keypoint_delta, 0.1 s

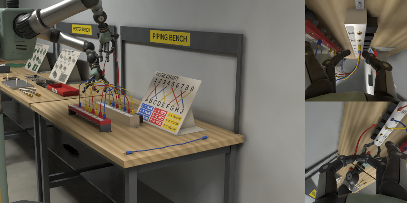R -243 245 2533, 22 90 37, -46 43 -77, 0, tips 0 -11 129, 23 77 145, 0 5 131, -23 78 145. L -313 472 2549, 27 76 -59, 91 0 42, 28, tips 0 24 145, 23 -103 129, 0 -22 146, -23 -102 129. Base. Camera 608, 0 21 98, 100 0 0

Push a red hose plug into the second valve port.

R483489489491491522493497514t500504498i500501500m500494496r500500500 L502499497495500498503500502t500500500i500500500m500500500 B500500500
